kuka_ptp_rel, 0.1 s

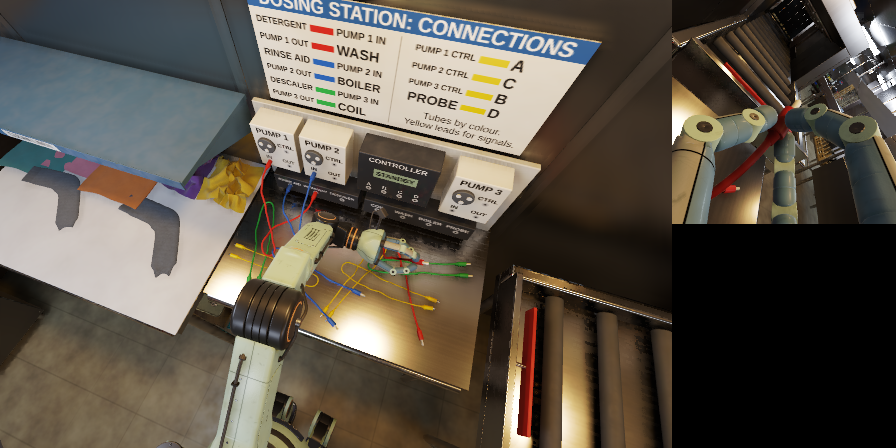R joints -6 38 86 94 -92 19, 557 -193 1147, 3 -100 -5, -92 -4 39, 11, tips 0 -15 146, 10 4 143, -13 8 146. Torso joints 280. Base. Camera 199 -141 1909, 44 20 -88, 38 -93 -2

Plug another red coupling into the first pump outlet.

PTP_REL {A1 -0.51, A2 -1.21, A3 1.53, A4 -3.38, A5 0.82, A6 0.29}
GRIP(0.0)
